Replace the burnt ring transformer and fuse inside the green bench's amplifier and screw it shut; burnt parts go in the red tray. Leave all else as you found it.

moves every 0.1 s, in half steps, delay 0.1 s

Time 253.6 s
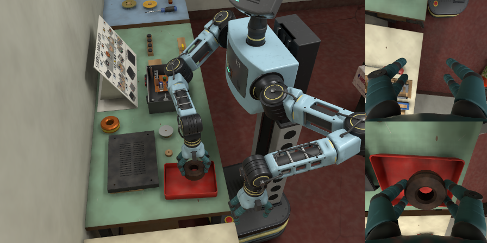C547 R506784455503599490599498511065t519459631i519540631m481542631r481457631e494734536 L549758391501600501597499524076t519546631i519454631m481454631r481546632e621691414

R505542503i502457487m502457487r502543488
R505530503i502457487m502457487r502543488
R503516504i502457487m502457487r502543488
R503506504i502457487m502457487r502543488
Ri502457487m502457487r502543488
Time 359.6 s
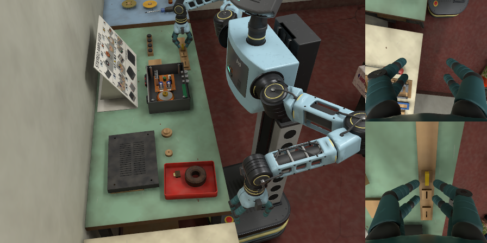C547 R495789665501600500599499512024t519481631i519521631m481520631r481479631e560702642 L549758392501600501597499524076t519546631i519454631m481454631r481546632e621691413

R502526500t500503499i500495499m500495499r500505499
Rt500508498i500488496m500488496r500512496
Rt500494503i500507503m500508503r500493503
hold
Rt500493502i500510503
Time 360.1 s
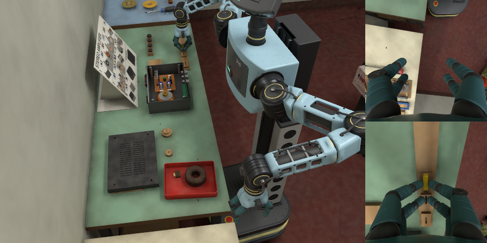C547 R495794665500600500599500512007t519487629i519511628m481509628r481490628e559702643 L549758392501600501597499524076t519546631i519454631m481454631r481546632e621691413

Ri500505502
Rt500499500i500502501
Rt500505500i500495500m500496500r500504500
hold
Rt500505500i500494500m500495500
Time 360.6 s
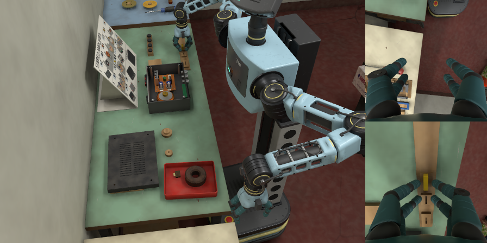C547 R495794665500600500599500512018t519483631i519517631m481516631r481484631e559702643 L549758392501600501597499524076t519546631i519454631m481454631r481546632e621691413

Rt500505500i500495500m500495500r500504500
Rt500505500i500495500m500495500r500504500
Rt500505500i500495500m500495500r500504500
Rt500501500i500499500m500495500r500504500
Rm500495500r500504500
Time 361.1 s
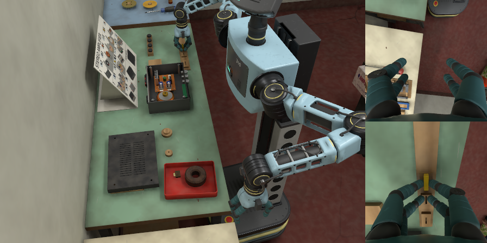C547 R495794665500600500599500512006t519489632i519512632m481509631r481490631e559702643 L549758392501600501597499524076t519546631i519454631m481454631r481546632e621691413

Rm500495500r500504500
Rm500497500r500504500
Rt500507497i500490496m500493496r500507497
Rt500518491i500474486m500476485r500523486
Rt500527483i500461472m500464471r500536472
